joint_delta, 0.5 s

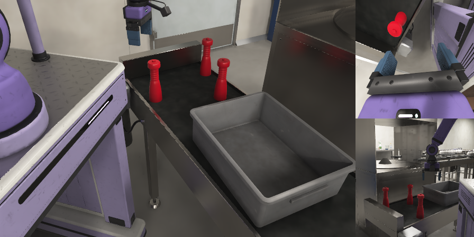R joints -82 39 0 114 1 28 81, 313 478 292, 0 0 -100, 0 -100 0, 94. Camera 698 -404 654, -22 77 -60, 96 28 0

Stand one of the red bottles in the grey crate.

R505585500403501513494500
